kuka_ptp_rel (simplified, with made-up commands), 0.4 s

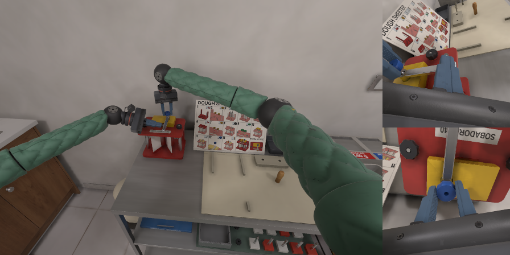R joints 80 23 -75 78 78 -99 -130, 918 -43 1109, 0 0 -100, -6 100 0, 28. L joints 67 39 -74 92 137 -50 73, 821 6 1103, -11 -94 -31, -79 27 -55, 0. Torso joints 787. Base. Camera 154 -16 1562, 79 -16 -59, -20 -98 0

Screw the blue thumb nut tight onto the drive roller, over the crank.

R: PTP_REL {A1 -0.52, A2 0.00, A3 -0.15, A4 0.00, A5 -0.39, A6 0.45, A7 -0.03}
R: GRIP(0.1)
